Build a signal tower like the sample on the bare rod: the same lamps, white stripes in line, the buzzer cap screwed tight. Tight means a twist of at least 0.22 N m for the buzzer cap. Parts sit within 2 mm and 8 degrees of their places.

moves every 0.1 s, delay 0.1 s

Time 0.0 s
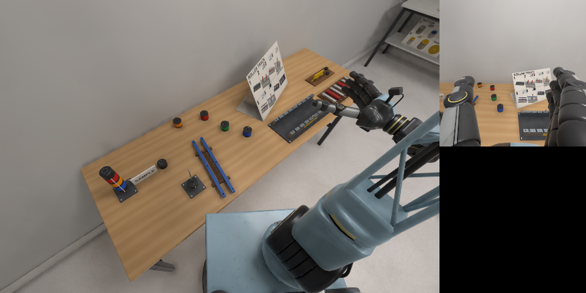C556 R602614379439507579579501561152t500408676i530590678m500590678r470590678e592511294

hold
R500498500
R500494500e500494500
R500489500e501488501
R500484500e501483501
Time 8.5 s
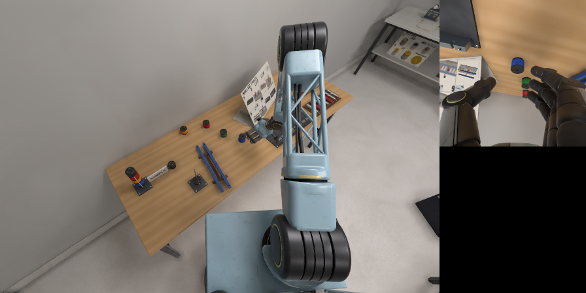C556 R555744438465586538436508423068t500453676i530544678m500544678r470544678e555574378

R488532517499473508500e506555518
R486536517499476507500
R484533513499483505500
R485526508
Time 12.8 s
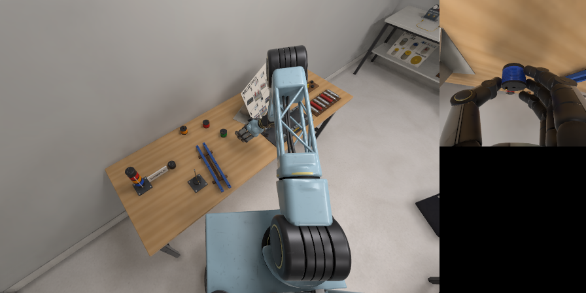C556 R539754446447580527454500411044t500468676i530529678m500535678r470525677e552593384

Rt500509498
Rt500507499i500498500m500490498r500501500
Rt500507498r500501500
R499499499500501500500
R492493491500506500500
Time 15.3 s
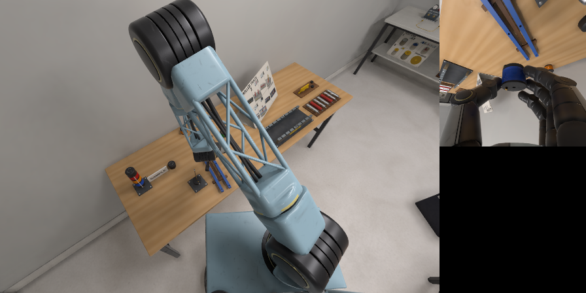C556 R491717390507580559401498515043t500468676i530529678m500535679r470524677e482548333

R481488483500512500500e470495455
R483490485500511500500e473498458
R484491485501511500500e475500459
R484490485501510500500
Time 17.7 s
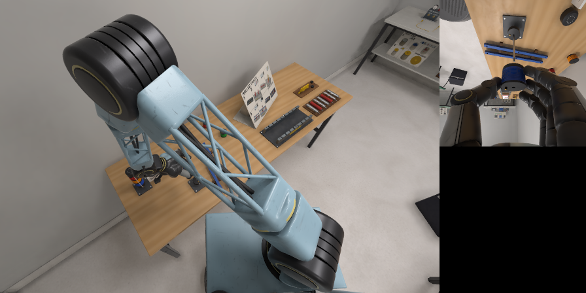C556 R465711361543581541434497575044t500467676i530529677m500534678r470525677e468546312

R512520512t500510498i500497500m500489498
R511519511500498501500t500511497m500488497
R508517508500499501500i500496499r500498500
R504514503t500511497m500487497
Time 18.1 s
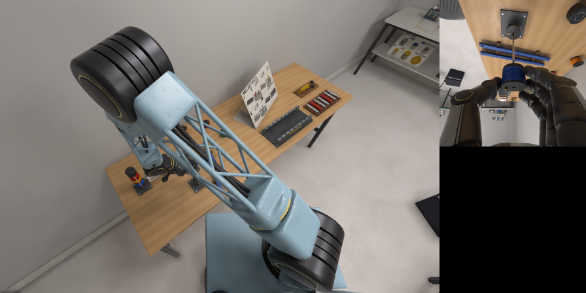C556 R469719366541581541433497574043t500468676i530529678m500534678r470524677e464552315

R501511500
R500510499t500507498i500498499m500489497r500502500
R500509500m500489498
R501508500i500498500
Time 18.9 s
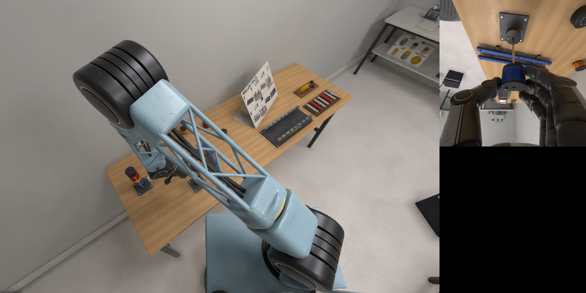C556 R469725366541582541432497574044t500467676i530529678m500534678r470525677e461557316

hold
R500511500e492510499
R500523501e485521500
R500532501t500508498m500489497r500499500e481529502
R501536500t500509498i500497499m500488497e481532502
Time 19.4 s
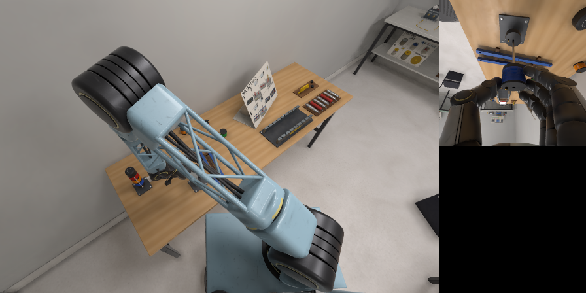C556 R469732366541582541432497574043t500467676i530529678m500534678r470525677e456564317

R501538500t500511498r500498500e481535502
R501537500i500497499m500488497e482535501
R501533500t500511497e484533500
R501529500
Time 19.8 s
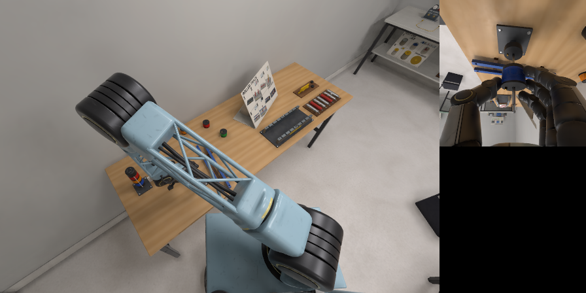C556 R469747366541581541433497574043t500468676i530529678m500534678r470524677e449579318

R501521500
R500514501
R501509501
R501508500
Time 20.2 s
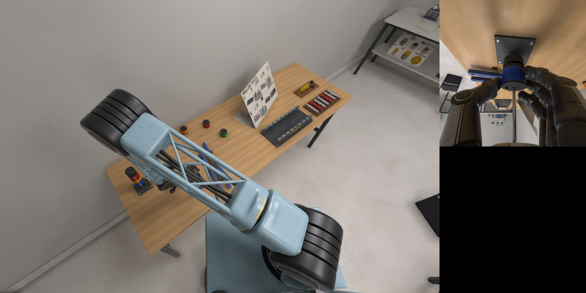C556 R469756366541582541432497574043t500468676i530529678m500534678r470524677e447586318

R500505500
hold
hold
hold
hold
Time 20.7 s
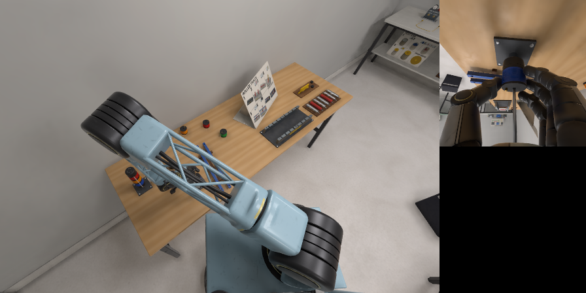C556 R469756366541582541433496574043t500468675i530529677m500534678r470524677e446586318

R501503501500496500500
R501503501501493500500
R501504501501494500500e489507483
R501506501e492507489
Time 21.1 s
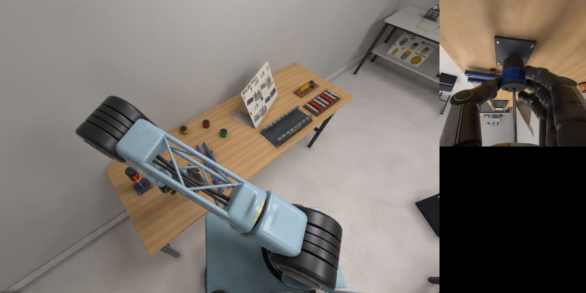C556 R469756367538581545428496569043t500468675i530529677m500534678r470524677e444587314

R501508501e496507497
R501509501
hold
hold
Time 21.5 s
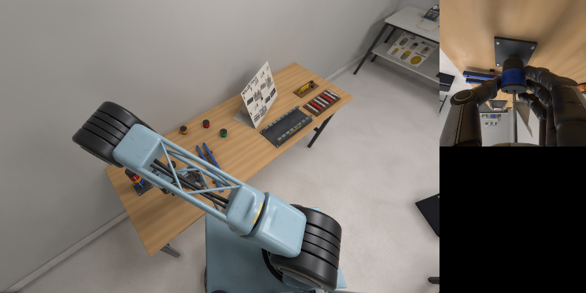C556 R469758367537581545428495569042t500468675i530530677m500534678r470524677e443588313

hold
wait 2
R500504501500503500500
R501503501501506500500
R501505501501505499500
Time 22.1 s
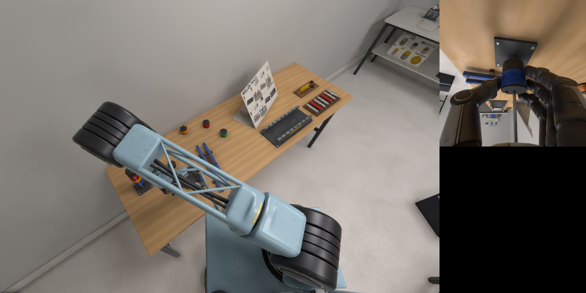C556 R469758367538581544430495571042t500468675i530530677m500534678r470524677e444588314

R501507501
R501508501
R501509501
hold
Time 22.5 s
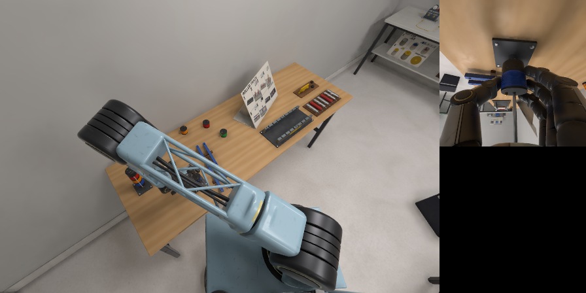C556 R469759367540580544432495573042t500468675i530530677m500534678r470524677e444589316

R500505500
Rt500510498i500494499
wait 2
Rt500505499i500497500m500494499
Rt500501500i500500501m500499500
Rt500499500i500501500m500501500r500501500
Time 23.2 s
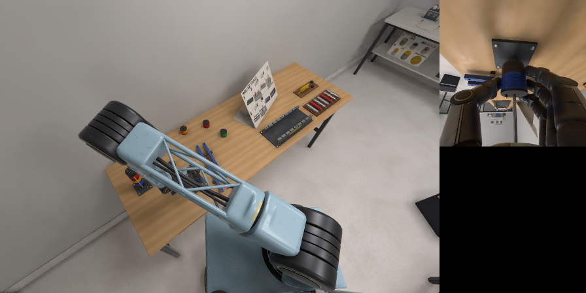C556 R469759367540580544432495573042t500468675i530530677m500534678r470524677e443590316

hold
Rt500499500i500501499m500501500r500502500
Rt500499500i500501500m500501500r500502500
Rt500495500i500505500m500505500r500506500
Rt500490500i500509500m500508500r500513501
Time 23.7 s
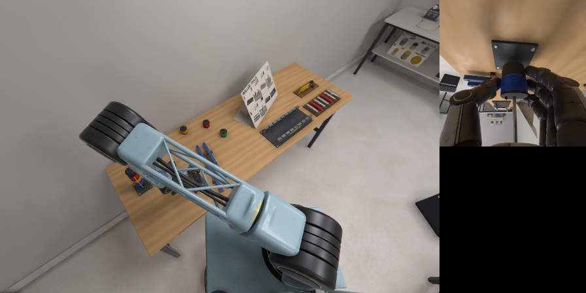C556 R469760367541580543432495573047t500466676i530532677m500536678r470526677e443591316

Rt500488500i500512500m500511500r500517501
Rr500514501
Rm500504500
Rm500500501
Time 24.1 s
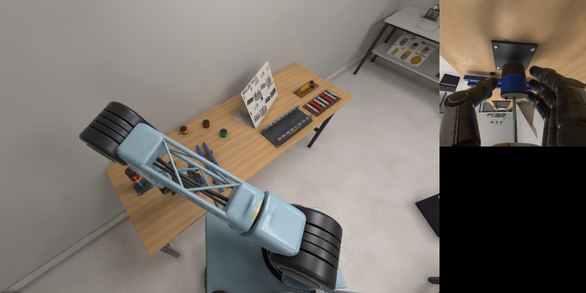C556 R469760367541580543432495573066t500456676i530543677m500546678r470541678e443591316

Ri500500501m500498500
hold
hold
R492492492
R482483483e501482490
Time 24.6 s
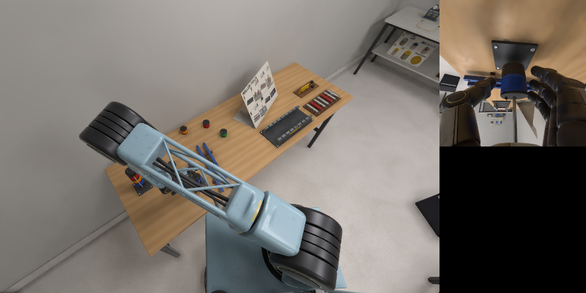C556 R469760366541580543432495573068t500454676i530544678m500545678r470544678e443591316

R473474475e503474487
R470468472e505470486
R473461475500497500500e508463484
R480454481499494500500e512457482
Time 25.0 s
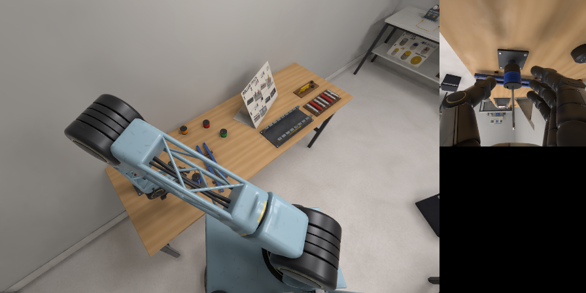C556 R458749356540581544431495572068t500454676i530544678m500545678r470544678e445581310

R490448489500490499500
R498445496500488499500
R501444500500486499500e528448484
R501443503500486499500e531449483
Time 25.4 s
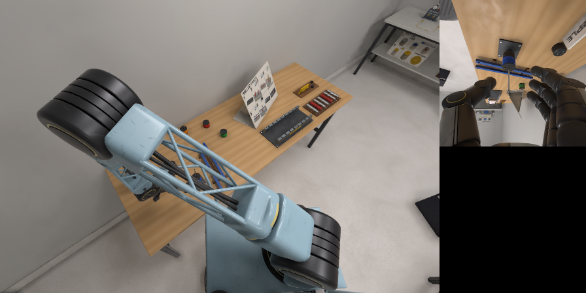C556 R454723352531581550419495558068t500454676i530544678m500545678r470544678e455555301

R501445508500484499500e534452485
R502448517500483499500e536456490
R502456530501482498500
R501464541501482499500
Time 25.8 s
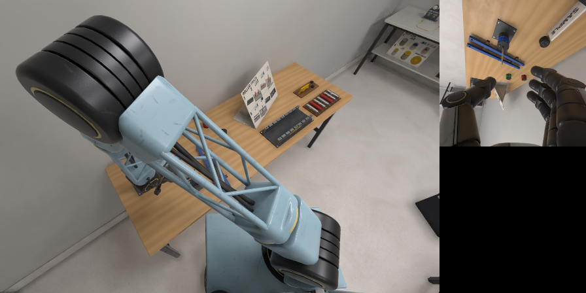C556 R454704357520580556408496539068t500454676i530544678m500545678r470544678e466540297

R501476550501482499500
R501486554501483499500
R500494556501485500500
R499498557501486500500
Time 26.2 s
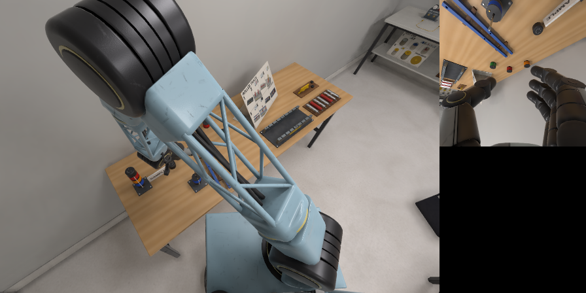C556 R453694381505580560401497512068t500454676i530544678m500545678r470544678e478533304

R500500557500486500500
R500500557500485501500
R501500556501486501500
R501500555501486501500
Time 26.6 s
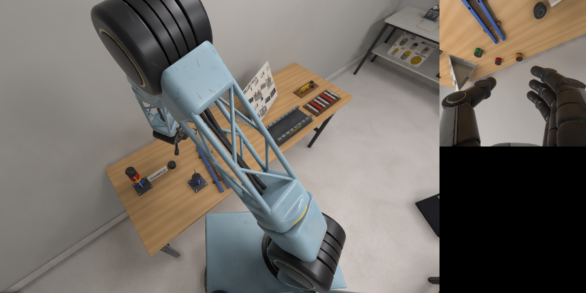C556 R453694405494580560400498492068t500454676i530544678m500545678r470544678e483536318

R500500554501486501500
R500500553501487501500
R500502553500486501500e530514542
R499505552500486501500e531517543
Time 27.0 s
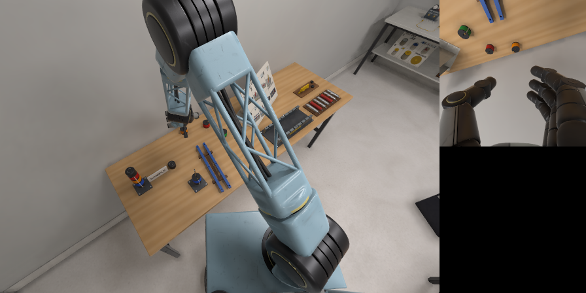C556 R453694424484579559403499475068t500453676i530544678m500545678r470544678e490539330

R499511549500485501500e534521546
R499517545501485501500e538526549
R499523540501484501500e541531550
R497532533501484501500e542538551
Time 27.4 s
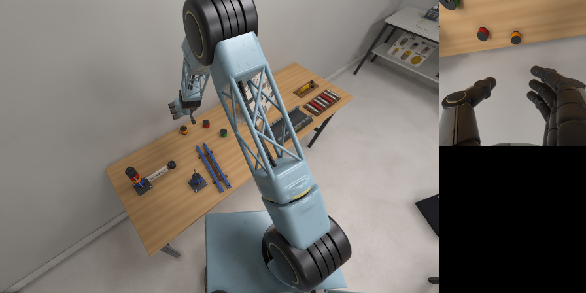C556 R452699444472579555411500455068t500453676i530544678m500545678r470544678e502547348

R497540527500484502500e545545551
R496548520500484502500e547552549
R496553514501484502500e547558546
R496555507501485502500e544561541
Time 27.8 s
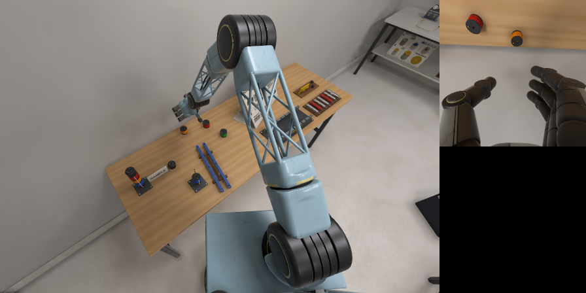C556 R450720455459579546425500433068t500453676i530544678m500545678r470544678e521571372

R496556504500486502500
R496554502500487502500
R496551502501487502500
R494548503501488501500
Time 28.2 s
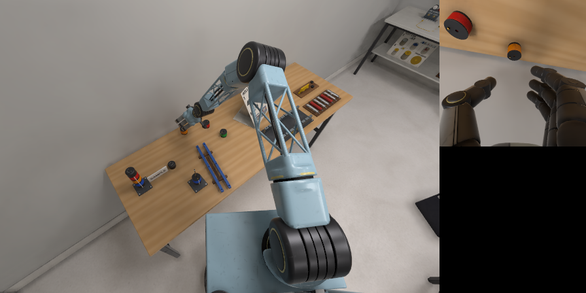C556 R449742457451578538440501420068t500453676i530544678m500545678r470544678e535596384

R491547505500490501500
R488544506500493502500
R487536507500496502500
R487526506500498501500
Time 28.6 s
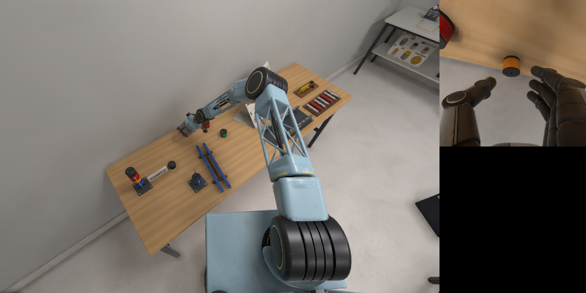C556 R444760459446578532450500414068t500453676i530544678m500545678r470544678e542621388

R492515504
hold
R500500500
hold
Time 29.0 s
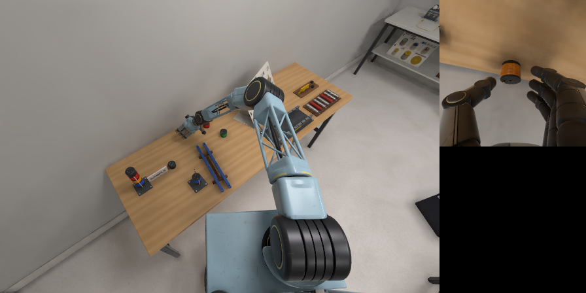C556 R442763461446578531450500413068t500453676i530544678m500545678r470544678e542627388

hold
hold
hold
R496506506
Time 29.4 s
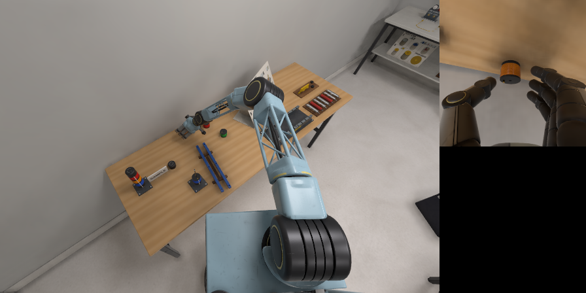C556 R442763461446578531450500413068t500453676i530544678m500545678r470544678e542627388

R492513511
R490517510
R491513507
R494507503
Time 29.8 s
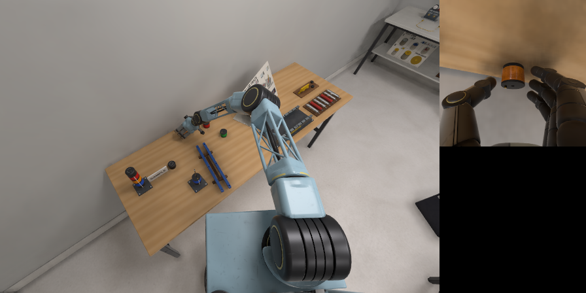C556 R438769464446578531450500413068t500453676i530544678m500545678r470544678e540637387

hold
Ri500501500
Rt500502500i500499500m500498500r500498500
Rt500505500i500495500m500495500r500495500
Rt500508500i500491501m500492500r500491500
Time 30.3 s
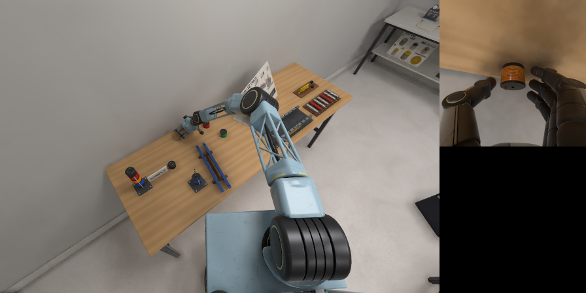C556 R438769465446578531450499413067t500454676i530544677m500544678r470544678e539638387

Rt500511500i500489501m500490500r500489500
Rt500512500i500488500m500489500r500489500
Rt500510500i500488500m500490500r500495500
Rt500505500i500489500m500495500r500495500
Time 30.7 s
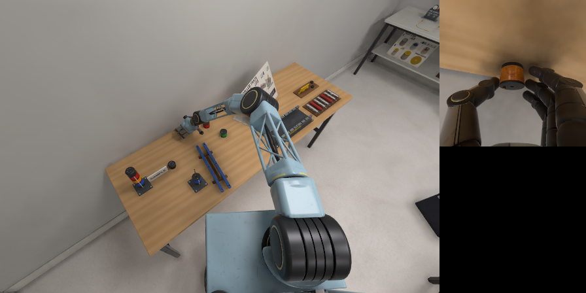C556 R438769465445578531450499413047t500464676i530539678m500534678r470533678e539638388

Rt500503499i500499499m500498499r500499499
Rt500507498i500500499m500495498r500497499
Rt500511497i500498499m500493498r500496499
hold
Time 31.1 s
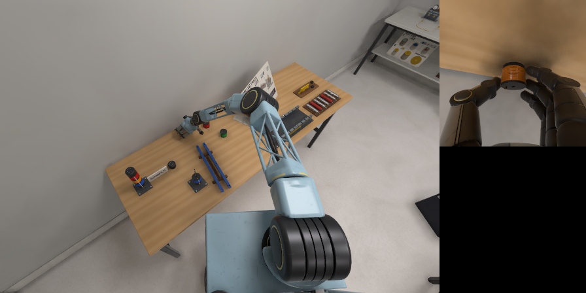C556 R438769465445578531450499414043t500467676i530535677m500534678r470528677e539638387

Rt500510497i500494499m500490498r500496499
R501501500m500488498
R501493500501501500500
R501483500501502500500t500509498i500497500m500487498r500498500
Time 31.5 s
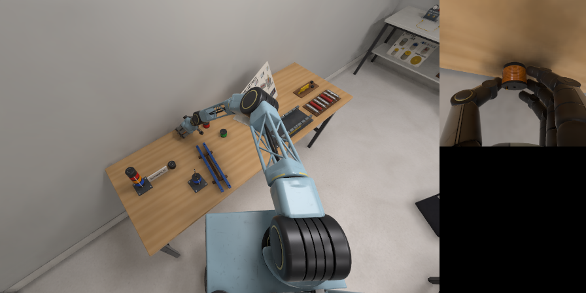C556 R438769465445578531450499414042t500469675i530533677m500535678r470524676e539636387

R500474497501506500500
R501472492500510499500
R501474492500511499500
R502479494500510499500
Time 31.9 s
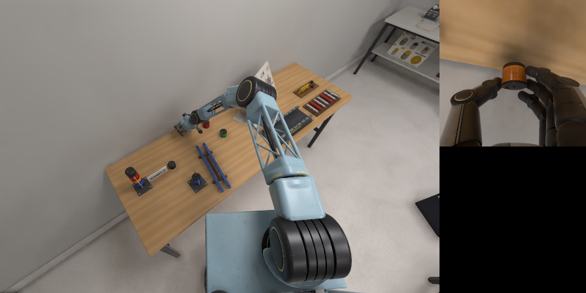C556 R438760463448577536443500418042t500469675i530532677m500534679r470523677e532622387

R503488496500506499500
R501495498
hold
hold
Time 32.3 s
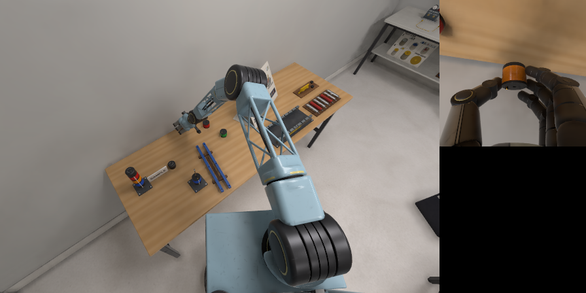C556 R439754462452577541435500424042t500469675i530532677m500534679r470523677e522609384

hold
hold
R503494488500506500500
R506488476499512500500e462463483
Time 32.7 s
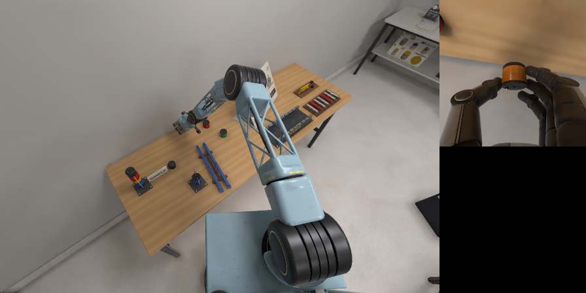C556 R439754461452578541435500424042t500469675i530532677m500534679r470523677e519607382

R506480467500516500500
R510479465500518500500
R511478463500520500500
R511477460500521499500
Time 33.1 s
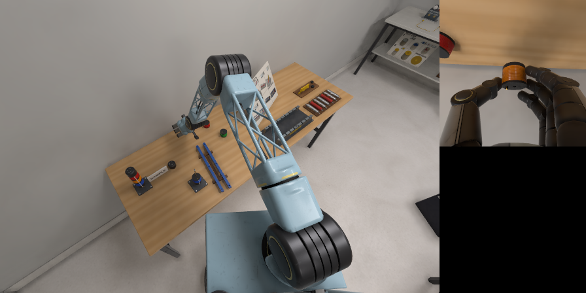C556 R443747448462577550419498441042t500469675i530532677m500534679r470523677e499588371

R510476458500522499500
R511475457500522499500e448466450
R512475457500523499500i500499500m500486496e451470448
R512475458500522499500e452473444
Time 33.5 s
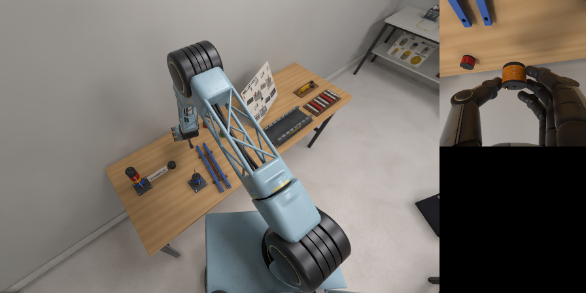C556 R448737431478578559405498468042t500469675i530532677m500534679r470523677e480573352

R510476459501522499500
R509478460500521499500
R509479462500520500500
R509480466500518500500
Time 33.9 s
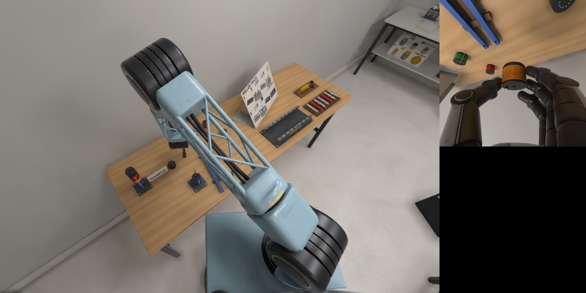C556 R452728416494578563400497494042t500469675i530532678m500534678r470523677e468566335

R508483469500517499500e471491447
R507484471500516499500e473494448
R507485472500515499500e479494454
R507485471501515499500e493489471
